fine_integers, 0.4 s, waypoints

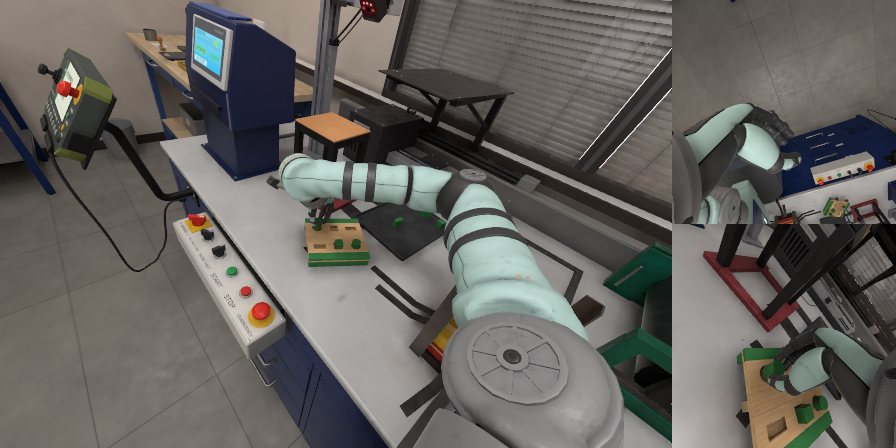R 534 -423 59, 2 1 -100, 17 -99 0, 16, tips 13 26 104, 20 55 105, 5 53 105. L 400 481 420, 43 -81 -41, 20 -36 91, 21, tips 13 -23 104, 21 -56 105, 6 -56 105. Base. Head -43 32. Camera 171 -61 499, 49 -58 -65, -67 -73 15
53433,-42331,5922,-31244,-2624,-315,1555,1348,2554,10414,1987,5456,10523,488,5281,10466,39995,48051,42005,19417,4885,3062,2077,1257,-2267,10418,2052,-5605,10501,587,-5603,10526,0,0,0,-7555,5604

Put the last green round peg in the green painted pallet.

53439,-42317,4817,-31200,-2628,-365,28,1422,3366,10228,1905,4910,10379,492,5079,10437,39977,48043,42025,19412,4885,3064,2064,1275,-2308,10434,2054,-5600,10503,588,-5586,10520,-2,-8,1,-7545,5604
